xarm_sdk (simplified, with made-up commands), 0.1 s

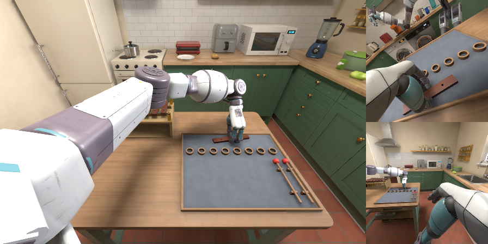R 401 -551 1152, -7 55 -83, 92 36 15, 119, tips 21 -13 152, 30 130 154, 6 130 155. L 813 229 827, 0 0 -100, 64 76 0, 23, tips 22 -35 153, 33 -79 154, 9 -79 155. Base. Head 40 38. Camera 212 56 1371, 60 51 -61, 65 -76 0
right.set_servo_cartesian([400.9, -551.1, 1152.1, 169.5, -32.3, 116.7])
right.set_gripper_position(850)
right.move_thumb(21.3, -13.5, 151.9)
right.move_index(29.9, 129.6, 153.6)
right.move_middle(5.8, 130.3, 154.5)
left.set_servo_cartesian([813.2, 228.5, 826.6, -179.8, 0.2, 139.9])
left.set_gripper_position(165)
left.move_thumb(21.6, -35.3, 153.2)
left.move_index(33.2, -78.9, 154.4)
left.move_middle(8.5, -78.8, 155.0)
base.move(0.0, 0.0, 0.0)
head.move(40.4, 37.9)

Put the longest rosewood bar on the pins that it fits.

right.set_servo_cartesian([401.1, -551.1, 1152.1, 169.6, -32.4, 116.7])
right.move_thumb(21.3, -13.4, 152.0)
right.move_index(30.0, 129.5, 153.6)
right.move_middle(5.7, 130.2, 154.5)
left.set_servo_cartesian([813.2, 228.5, 847.5, -179.8, 0.2, 139.9])
left.set_gripper_position(58)
left.move_thumb(21.6, -47.4, 151.2)
left.move_index(33.2, -73.9, 153.4)
left.move_middle(8.5, -73.8, 153.0)
base.move(0.1, -0.1, 0.0)
